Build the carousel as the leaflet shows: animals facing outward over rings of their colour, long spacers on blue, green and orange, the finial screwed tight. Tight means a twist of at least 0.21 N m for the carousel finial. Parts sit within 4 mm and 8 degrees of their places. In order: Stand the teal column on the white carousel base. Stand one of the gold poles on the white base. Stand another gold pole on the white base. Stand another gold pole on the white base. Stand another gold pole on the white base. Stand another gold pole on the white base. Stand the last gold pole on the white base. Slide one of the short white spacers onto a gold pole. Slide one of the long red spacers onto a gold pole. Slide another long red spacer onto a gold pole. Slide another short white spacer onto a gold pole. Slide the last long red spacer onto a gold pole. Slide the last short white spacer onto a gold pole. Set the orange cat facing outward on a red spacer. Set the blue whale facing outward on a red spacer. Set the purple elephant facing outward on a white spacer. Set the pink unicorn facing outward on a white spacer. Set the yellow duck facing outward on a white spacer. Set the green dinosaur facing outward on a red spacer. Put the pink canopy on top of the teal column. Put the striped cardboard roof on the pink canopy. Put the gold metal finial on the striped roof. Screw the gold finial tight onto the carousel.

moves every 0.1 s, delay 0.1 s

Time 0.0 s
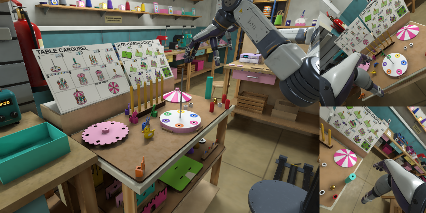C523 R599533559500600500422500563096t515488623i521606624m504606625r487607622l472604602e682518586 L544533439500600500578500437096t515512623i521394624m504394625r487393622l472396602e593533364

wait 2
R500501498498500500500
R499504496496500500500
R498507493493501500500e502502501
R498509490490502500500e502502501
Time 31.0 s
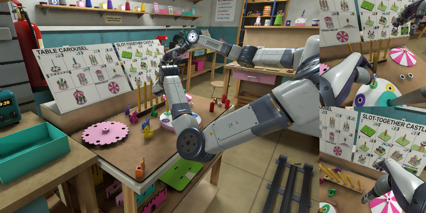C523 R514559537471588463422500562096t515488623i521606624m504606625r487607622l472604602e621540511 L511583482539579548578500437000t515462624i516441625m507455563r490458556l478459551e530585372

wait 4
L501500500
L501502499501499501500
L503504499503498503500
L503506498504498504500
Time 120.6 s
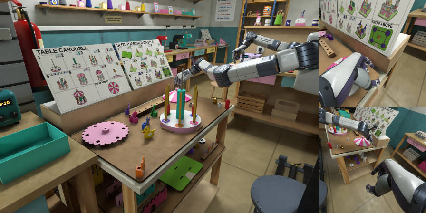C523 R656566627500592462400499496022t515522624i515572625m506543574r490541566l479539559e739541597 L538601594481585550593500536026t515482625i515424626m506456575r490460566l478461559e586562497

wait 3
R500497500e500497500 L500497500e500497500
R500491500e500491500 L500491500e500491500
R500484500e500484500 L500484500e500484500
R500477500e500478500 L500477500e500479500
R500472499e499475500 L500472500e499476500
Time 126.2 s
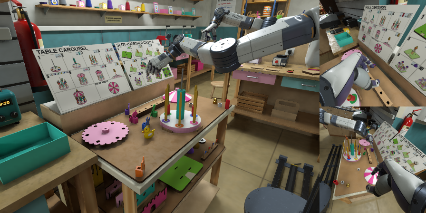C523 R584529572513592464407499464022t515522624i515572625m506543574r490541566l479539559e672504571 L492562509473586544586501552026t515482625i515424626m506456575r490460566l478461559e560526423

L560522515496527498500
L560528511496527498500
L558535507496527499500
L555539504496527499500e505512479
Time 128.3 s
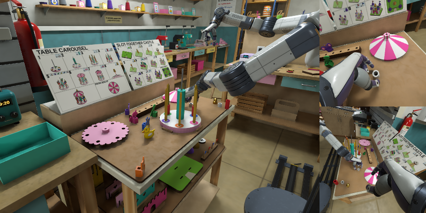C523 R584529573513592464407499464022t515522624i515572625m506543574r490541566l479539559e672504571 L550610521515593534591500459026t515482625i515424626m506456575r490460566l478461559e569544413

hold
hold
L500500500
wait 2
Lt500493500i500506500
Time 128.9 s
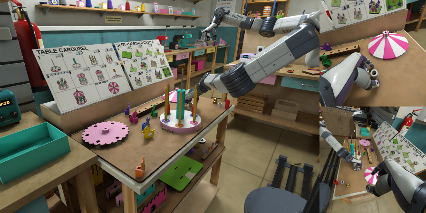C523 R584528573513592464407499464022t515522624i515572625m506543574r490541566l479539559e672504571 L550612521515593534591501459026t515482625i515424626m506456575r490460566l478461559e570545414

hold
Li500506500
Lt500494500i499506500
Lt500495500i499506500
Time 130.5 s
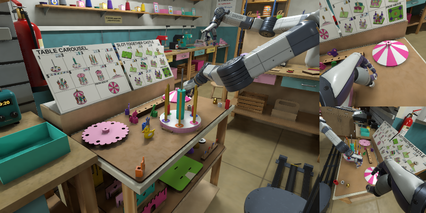C523 R584528572513592464407499464022t515522624i515572625m506543574r490541566l479539559e672504571 L549603520515593534591501459000t516462623i517445624m506457572r490460564l479461557e566539411

Lt500497501i500502501
Lt500495500i500504500
Lt500498500i500502500
Lt500516500i499484500
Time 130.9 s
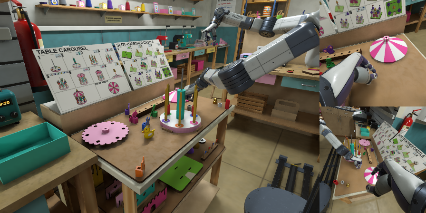C523 R584529573513592464407499464022t515522624i515572625m506543574r490541566l479539559e672504571 L550605521515593534591501459000t515461625i516445626m506456575r490460566l479461560e568542413

L501500500499500501500t500520500i499479500
Lt500520500
L500500501500500500500
L499499500501500499500
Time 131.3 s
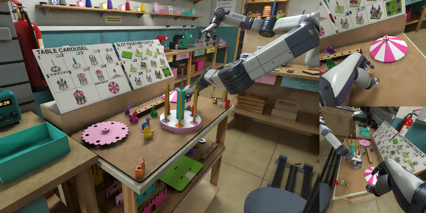C523 R584529573513592464407499464022t515522624i515572625m506543574r490541566l479539559e672504571 L550605521514593533591501459023t515479625i515427626m506456575r490460566l479461560e568542413

L499497499
L499494497
L499491496
L498487495
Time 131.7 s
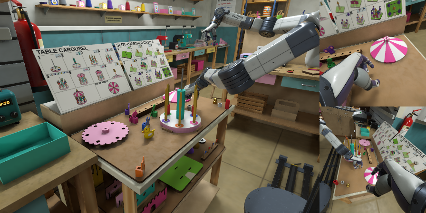C523 R584528572513592464407499464022t515522624i515572625m506543574r490541566l479539559e672504571 L549604521515593534591501459026t515482625i515425626m506456575r490460566l479461560e567542412

L498483494
L497479493
L496478491
L497483494
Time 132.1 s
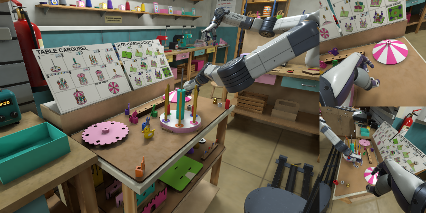C523 R584528572513592464407499464022t515522624i515572625m506543574r490541566l479539559e672504571 L549597518515593534591501459026t515482625i515425626m506456575r490460566l479461560e566540409

L498491497
hold
L500500500
hold
hold
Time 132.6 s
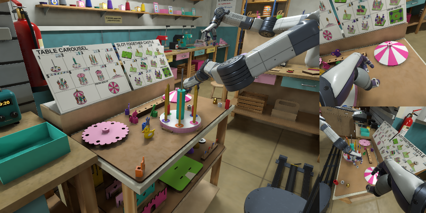C523 R584529573513592464407499464022t515522624i515572625m506543574r490541566l479539559e672504571 L548594517515593534591501459026t515482625i515425626m506456575r490460566l479461560e564538407

L499502494500494500500
L498504488500488500500e503504496
L498507482500482500500
L497508480500481500500
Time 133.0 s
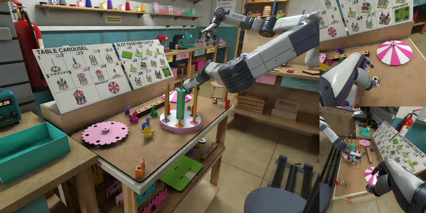C523 R584528573513592464407499464022t515522624i515572625m506543574r490541566l479539559e672504571 L548594515512593535594501465026t515482625i515425626m506456575r490460566l479461560e565539406

L497514482500486499500
L497516487500493500500
L498513493500498500500
L500506498
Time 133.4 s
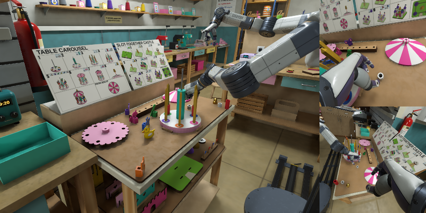C523 R584528572513592464407499464022t515522624i515572625m506543574r490541566l479539559e672504571 L546599508506593537599500483026t515482625i515425626m506456575r490460566l479461560e567542403

hold
hold
hold
L501513505
L501525511
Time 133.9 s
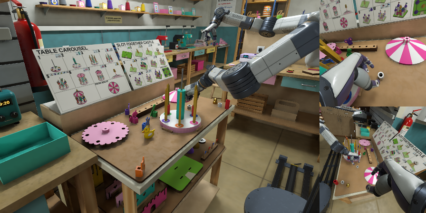C523 R584528573513592464407499464022t515522624i515572625m506543574r490541566l479539559e672504571 L546600508506593537599500484026t515482625i515425626m506456575r490460566l479461560e568543403

L502532513e508511517
L502526511
L502516506
hold
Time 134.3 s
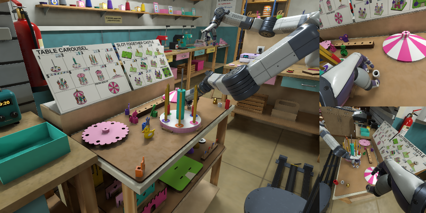C523 R584529573513592464407499464022t515522624i515572625m506543574r490541566l479539559e672504571 L547610512506593537599500484026t515482625i515425626m506456575r490460566l479461560e571546408

hold
hold
hold
hold
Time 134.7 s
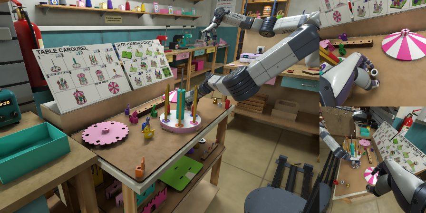C523 R584528572513592464407499464022t515522624i515572625m506543574r490541566l479539559e672504571 L547612512506593537599500484026t515482625i515425626m506456575r490460566l479461560e571547409

Lt500493500i500506500
hold
Lt500493500i500506500
Lt500494500i500506500
Lt500495500i500506500
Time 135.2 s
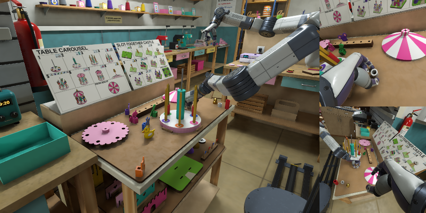C523 R584528572513592464407499464022t515522624i515572625m506543574r490541566l479539559e672504571 L547612512506593537599500484017t515476625i516431626m506456575r490460566l479461560e571547409

Lt500495500i500506500
Lt500495500i500507500
Lt500495500
L500493500t500496498i500506498m500500499r500500499
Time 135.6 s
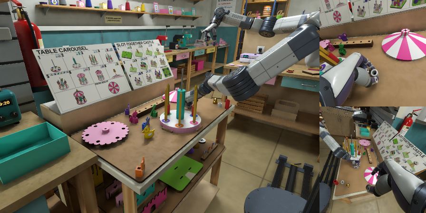C523 R584528572513592464407499464022t515522624i515572625m506543574r490541566l479539559e672504571 L547612512506593537599500484010t515471625i516436626m506456575r490460566l479461560e571547409

L500480500t500491497i501509497m500500497r500500498l500499498
L499462501t501487495i502513495r500500497l501500497
L500447501t501487496i502511496m500500497r500500497l501500497e486481495
L497437499500502500500t501487496i502512496m500500497r500500497l501499497e482474493
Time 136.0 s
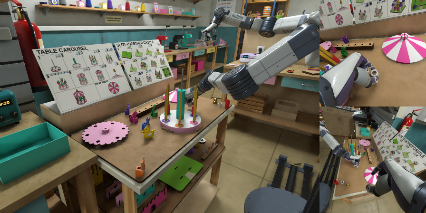C523 R584529573513592464407499464022t515522624i515572625m506543574r490541566l479539559e672504571 L547605513506593537599500484008t515471624i515438626m506456572r490460565l479461558e570545408

L492431496500506500500t501487497m500500497r500500497l501500497e479468488
L480434488500510500500m500500497r500500497l500500498e479464480
L468440480499512500500m500500497r500500497l500500498
L458449469500513500500
